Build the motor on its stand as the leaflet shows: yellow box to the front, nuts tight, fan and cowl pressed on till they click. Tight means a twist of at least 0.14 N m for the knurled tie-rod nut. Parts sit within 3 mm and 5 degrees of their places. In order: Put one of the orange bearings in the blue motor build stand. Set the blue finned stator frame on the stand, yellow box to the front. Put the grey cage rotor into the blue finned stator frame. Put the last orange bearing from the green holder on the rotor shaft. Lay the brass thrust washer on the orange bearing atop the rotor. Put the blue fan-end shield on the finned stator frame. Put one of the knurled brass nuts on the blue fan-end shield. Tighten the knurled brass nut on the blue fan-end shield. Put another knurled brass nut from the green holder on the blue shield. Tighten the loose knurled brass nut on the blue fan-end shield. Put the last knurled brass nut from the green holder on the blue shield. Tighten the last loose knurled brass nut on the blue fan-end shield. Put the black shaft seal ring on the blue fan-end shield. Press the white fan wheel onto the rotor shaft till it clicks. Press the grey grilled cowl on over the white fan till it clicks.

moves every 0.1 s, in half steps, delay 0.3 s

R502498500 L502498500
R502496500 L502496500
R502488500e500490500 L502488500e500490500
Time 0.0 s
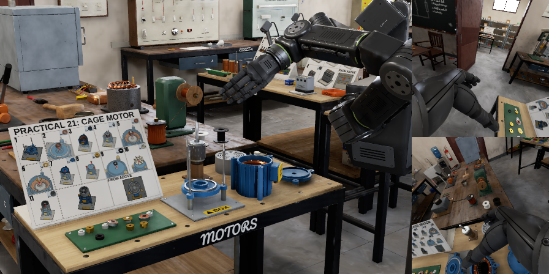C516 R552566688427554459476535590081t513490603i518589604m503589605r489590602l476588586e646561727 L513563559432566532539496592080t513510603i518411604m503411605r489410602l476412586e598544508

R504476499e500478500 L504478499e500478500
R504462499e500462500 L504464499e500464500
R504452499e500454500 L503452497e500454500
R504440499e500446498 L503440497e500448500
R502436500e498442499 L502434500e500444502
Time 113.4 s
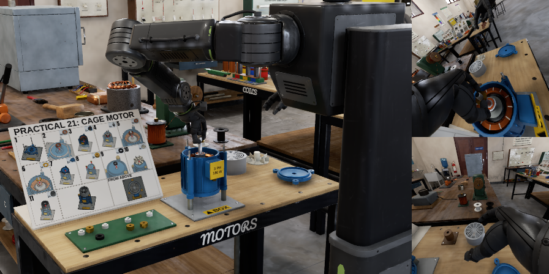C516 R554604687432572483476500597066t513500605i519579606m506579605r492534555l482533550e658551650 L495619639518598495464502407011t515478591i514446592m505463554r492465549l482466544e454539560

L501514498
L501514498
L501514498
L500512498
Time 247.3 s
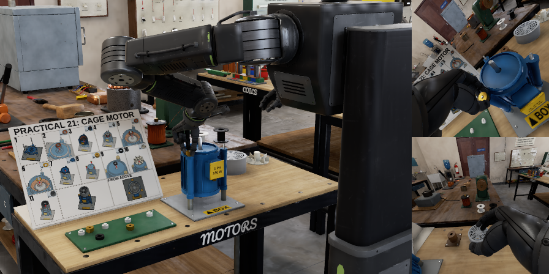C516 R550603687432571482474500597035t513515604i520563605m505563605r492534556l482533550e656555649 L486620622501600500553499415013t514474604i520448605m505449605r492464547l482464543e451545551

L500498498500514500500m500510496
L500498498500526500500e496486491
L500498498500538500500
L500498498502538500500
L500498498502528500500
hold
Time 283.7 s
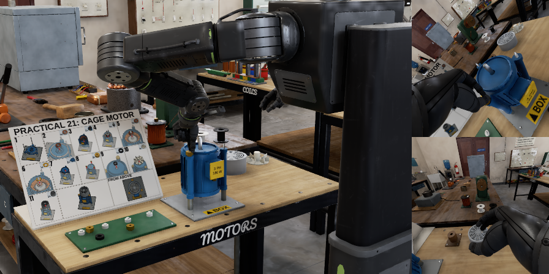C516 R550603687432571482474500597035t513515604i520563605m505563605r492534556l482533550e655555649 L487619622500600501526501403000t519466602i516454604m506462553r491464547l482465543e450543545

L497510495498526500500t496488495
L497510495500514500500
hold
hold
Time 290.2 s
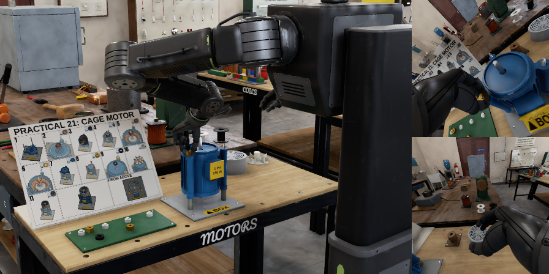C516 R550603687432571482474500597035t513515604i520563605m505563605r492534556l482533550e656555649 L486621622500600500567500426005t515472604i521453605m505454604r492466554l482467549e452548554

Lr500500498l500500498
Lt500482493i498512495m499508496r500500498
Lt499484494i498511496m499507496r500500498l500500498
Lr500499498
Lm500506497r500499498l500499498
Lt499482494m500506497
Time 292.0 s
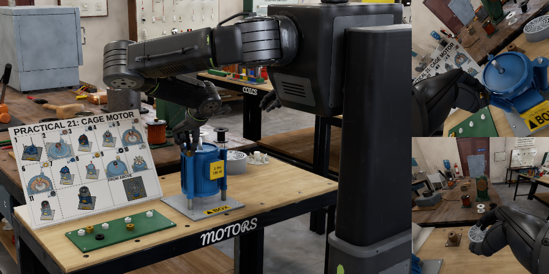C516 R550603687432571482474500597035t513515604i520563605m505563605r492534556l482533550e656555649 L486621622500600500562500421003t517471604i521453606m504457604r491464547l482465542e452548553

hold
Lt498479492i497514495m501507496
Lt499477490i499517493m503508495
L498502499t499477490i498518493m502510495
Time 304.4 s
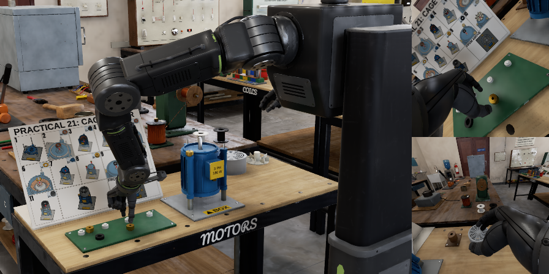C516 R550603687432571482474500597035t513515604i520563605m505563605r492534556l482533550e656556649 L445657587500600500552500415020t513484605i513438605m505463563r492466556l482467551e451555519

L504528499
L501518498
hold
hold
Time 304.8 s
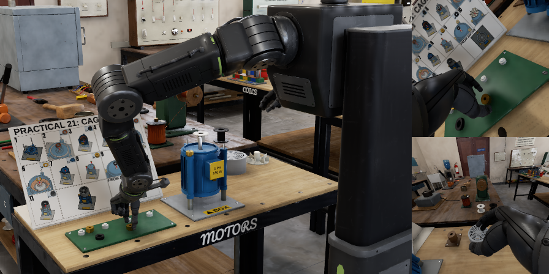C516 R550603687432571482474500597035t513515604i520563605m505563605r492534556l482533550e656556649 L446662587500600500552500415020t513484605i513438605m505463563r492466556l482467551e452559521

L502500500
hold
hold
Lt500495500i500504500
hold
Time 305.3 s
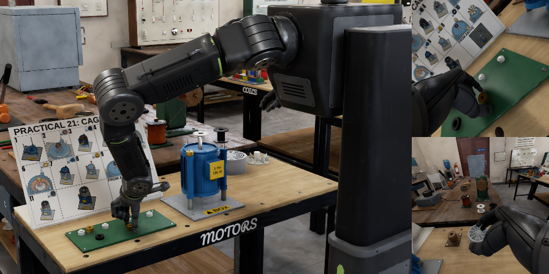C516 R550603687432571482474500597035t513515604i520563605m505563605r492534556l482533550e656556649 L446663587500600500552500415020t513484605i513438605m505463563r492466556l482467551e453560522

Lt500495500i500504500
Lt500495500i500504500
Lt499496500i499504500
Lt499496500i499504500
Lt500495500i500504500
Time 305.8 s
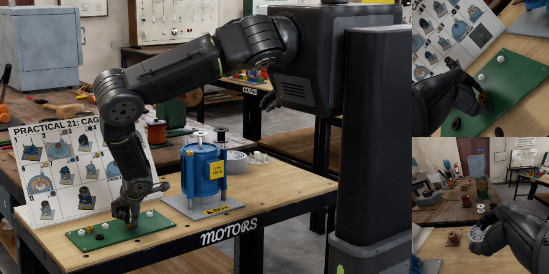C516 R550603687432571482474500597035t513515604i520563605m505563605r492534556l482533550e656556649 L446663587500600500552500415013t513478605i513442605m505463563r492466556l482467551e453560522

Lt500496499i501504499r500500499l500500499
Lt501490497i502509497m500500498r500500498l500500498
Lt501485495i502514495m500500497r500500497
Ll501500498
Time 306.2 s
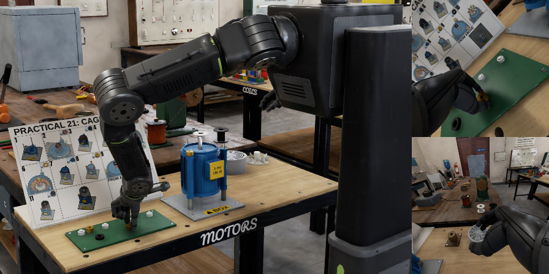C516 R550603687432571482474500597035t513515604i520563605m505563605r492534556l482533550e656556649 L446663587500600500552500415009t513475605i513445606m505463563r492466556l482467550e453560522

Lt501488496i501512497m500500497r500500498l501500498
Lt501493498i501507499r500500498
Lt501495499i501506499m500500497r500500498l500500498
Lr500500498l500500498
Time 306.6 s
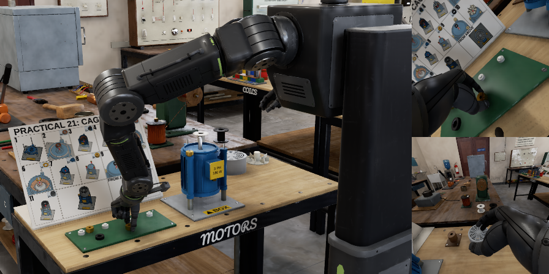C516 R550603687432571482474500597035t513515604i520563605m505563605r492534556l482533550e656556649 L446663587500600500552500415007t513474604i513446605m505463559r492466553l483467548e453560522

Lm500500497r500500498
L500496498r500499498l500499499
L500480498
L502462500
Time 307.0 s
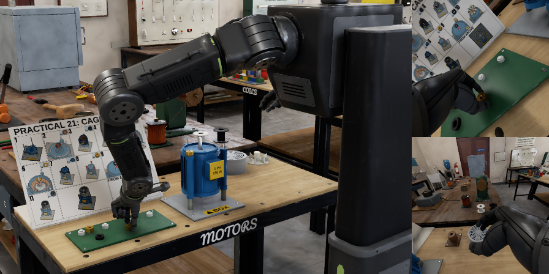C516 R550603687432571482474500597035t513515604i520563605m505563605r492534556l482533550e656556649 L446663587500600500552500415008t513475605i513445605m505463556r492467550l483467545e453560522

L507438504
L516422509e488450484
L529400518t500492498i501507498r499499500l500499499e488440482
L540384523t500491497i501509497m500499499r499499499
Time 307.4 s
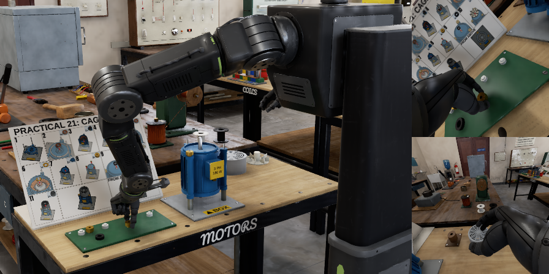C516 R550603687432571482474500597035t513515604i520563605m505563605r492534556l482533550e656556649 L446658588500600500552500415008t513475605i513445605m505463555r492466549l482466545e452556520

L548372530t501489497i502510497
L550368531500502500500t502488497i502511497m500499499r500499499l500500499
L556376536t502487496i502512496m500500499r500499499
L561388541t502486495i502514495r500499499
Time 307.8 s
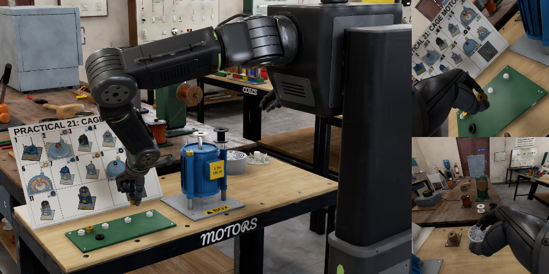C516 R550603687432571482474500597035t513515604i520563605m505563605r492534556l482533550e656555649 L452640591500600500552500415007t513474604i513446605m505462554r491465548l482465544e450547516

L574410555e488476544
L587432564
L598456578i501513496
L608474584
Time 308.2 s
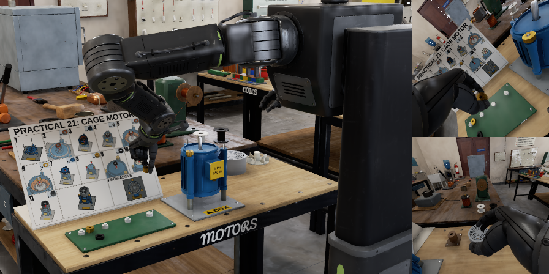C516 R550603686432571482474500597035t513515604i520563605m505563605r492534556l482533550e656555649 L461621598500600500552501414006t513474604i514446605m506462553r491464547l482465543e449541516

L613484589
L615488588e517516652
L615488590
L615488590e544512652
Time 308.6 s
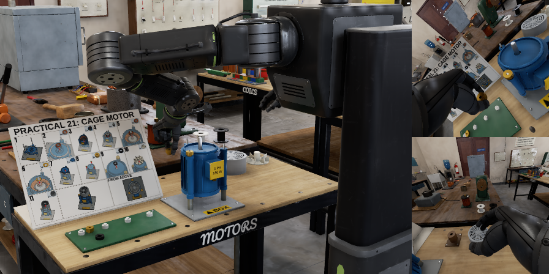C516 R550603687432571482474500597035t513515604i520563605m505563605r492534556l482533550e656556649 L478615612500600500552500414006t513473604i513446605m506462553r491464547l482465543e448542536

L615488590e556492653
L613488587502502500500e570470652
L595500574e574456635
L575512558e567474602
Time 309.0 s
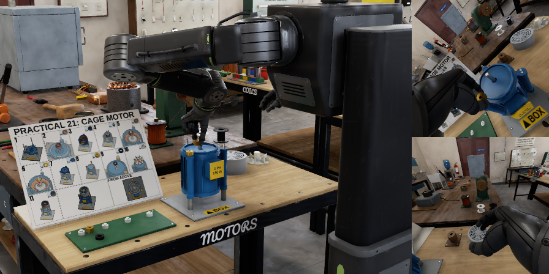C516 R550603687432571482474500597035t513515604i520563605m505563605r492534556l482533550e656555649 L498613628500600500552500414006t513473604i513446605m506462553r491464547l482465543e454544562

L545514533e545490559
L522508513
hold
Lt501492498i501510497l500499499
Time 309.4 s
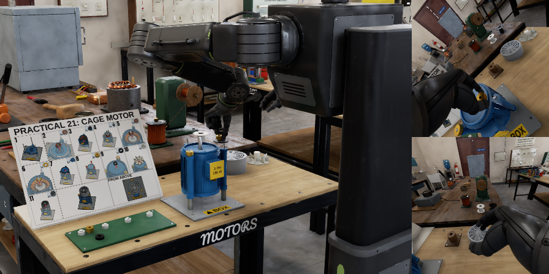C516 R550603687432571482474500597035t513515604i520563605m505563605r492534556l482533550e656555649 L512614639500600500551500414006t513473604i513446605m506462553r491464547l482465543e466539581

Lt501496499i501506498l500499500
Lm500500501l500500501
Lt501494499r500501501
Li500505499
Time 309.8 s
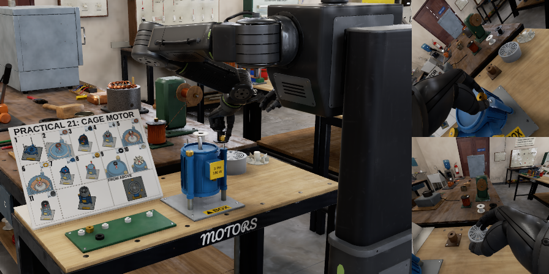C516 R550603687432571482474500597035t513515604i520563605m505563605r492534556l482533550e656555649 L513615640500600500551500414007t513474604i513446605m506462553r491464547l482465543e466539582

hold
hold
hold
hold
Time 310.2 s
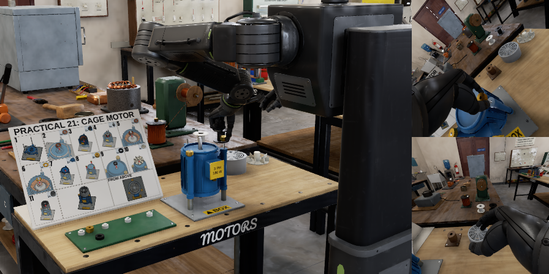C516 R550603687432571482474500597035t513515604i520563605m505563605r492534556l482533550e656555649 L513615640500600500551500414007t514474605i513445605m506463554r492465548l481465544e466539582

L499504496
L499508496
L499512496
L500512498
L500512498
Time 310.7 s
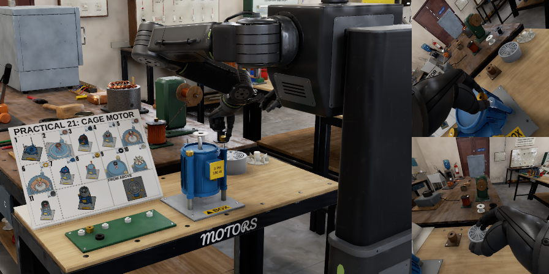C516 R550603687432571482474500597035t513515604i520563605m505563605r492534556l482533550e656555649 L513615640500600500551500414007t514474605i513445605m506463554r492465548l481465544e466540582

L501512498
L501512496t499494498i501507498m500500501
L499514496t499493498i501508498
L498512499t499494498i501507498
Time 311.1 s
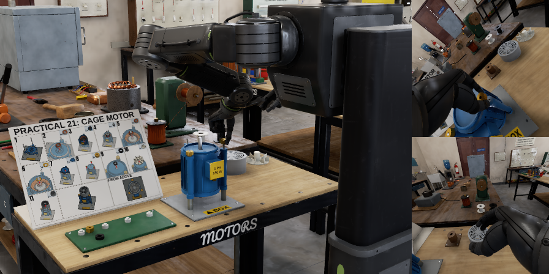C516 R550603687432571482474500597035t513515604i520563605m505563605r492534556l482533550e656555649 L513618640500600500551500414007t514474605i513446605m506463554r492465548l481465544e467541582

L498512499
Lt500492498
Lt500490497i501508498
Lt500488497i501509498m500500499r500499499
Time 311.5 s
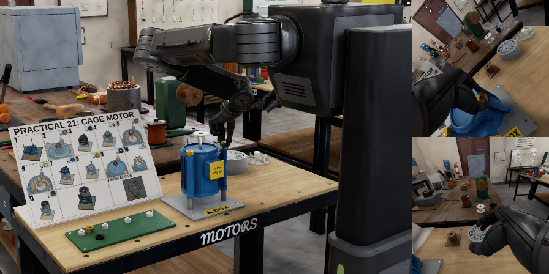C516 R550603687432571482474500597035t513515604i520563605m505563605r492534556l482533550e656555649 L513620640500600500551500414008t513475605i513447605m506463554r492465548l481465544e467543582

Lt500487496i501511497l500500499
Lt500486496i502512496
Lt500485495i502513496
L497502497500508500500m500499499
L497502497500520500500
L497500497500534500500e487484487
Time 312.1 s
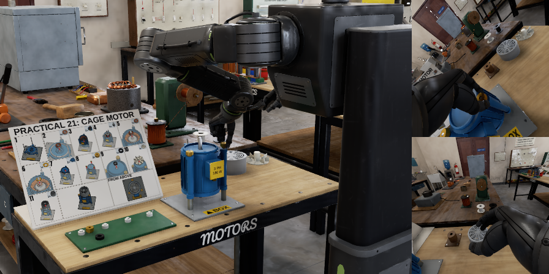C516 R550603687432571482474500597035t513515604i520563605m505563605r492534556l482533550e656555649 L513620640500600501551500414007t513474604i513447605m506463553r492464547l481465543e467543582

L497500495500542500500
L497500497500544500500
L497502497500546500500
L497502497500546500500e486478485
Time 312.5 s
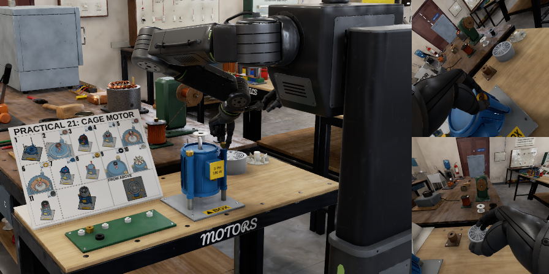C516 R550603687432571482474500597035t513515604i520563605m505563605r492534556l482533550e656555649 L513620640500600500534500406007t514474604i513447605m506462553r492464547l481465543e465541580

L497500497500546500500
L495500497500544500500
L495500497500544500500
L495502497500546500500
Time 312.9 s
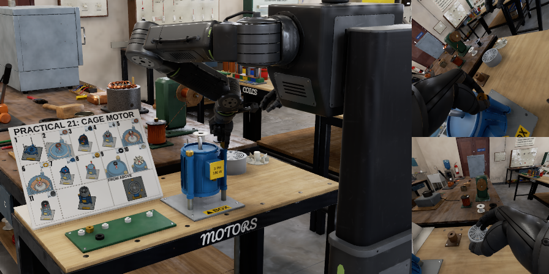C516 R550603687432571482474500597035t513515604i520563605m505563605r492534556l482533550e656555649 L513620639500600500512500401007t515474604i513447605m506462553r492464547l481465543e463538577

L496502499500546500500
L496500499500538500500
L496500499t497486495
hold
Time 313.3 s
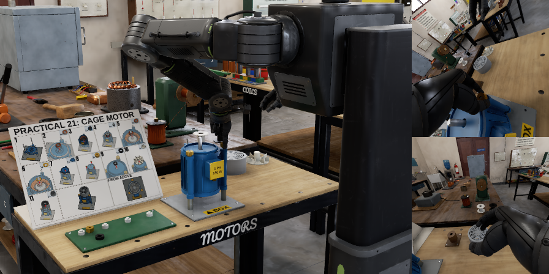C516 R550603687432571482474500597035t513515604i520563605m505563605r492534556l482533550e656555649 L513620639500600500485500401007t515474604i513447605m506462553r492464547l481465543e461534576

hold
hold
L500500498
hold
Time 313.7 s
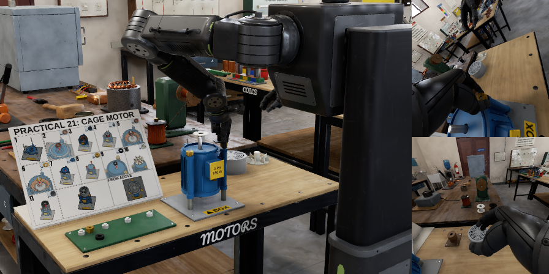C516 R550603687432571482474500597035t513515604i520563605m505563605r492534556l482533550e656555649 L513620639500600500476500403007t515474604i513448605m506462552r492464547l481465543e462532576

Lt496485495
L498500499
Lt497488496i502511496
Lt499495499i501505499
Lt501500500i500499500
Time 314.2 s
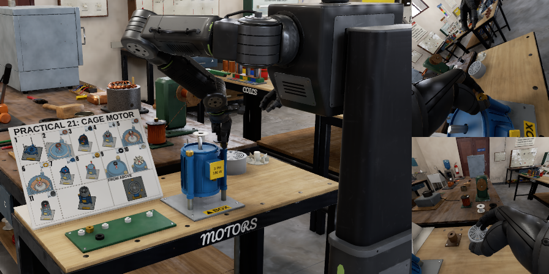C516 R550603687432571482474500597035t513515604i520563605m505563605r492534556l482533550e656555649 L513620639500600500476500403007t514474604i513448605m506462552r492464547l481465543e462532576

Lt501501500
Lt500501500i500498500
Lt499502500i500498500
Lt499504500i500495500
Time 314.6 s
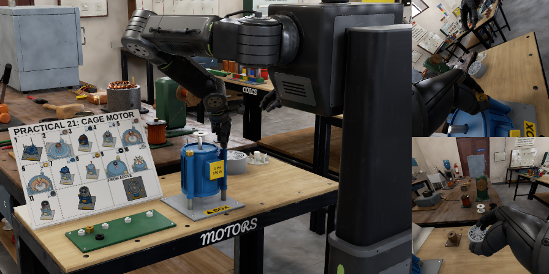C516 R550603687432571482474500597035t513515604i520563605m505563605r492534556l482533550e656555649 L513620639500600500476500403009t515476605i513446605m506462552r492464547l481465543e462532576

Lt498508499i500493500m500501504r500500503l500500501
Lt498506500m500502506r500502505l501502504
Lm500502506r500501503l501501503
Lm500500505r500502503l501501505
Lm500500504r500502503
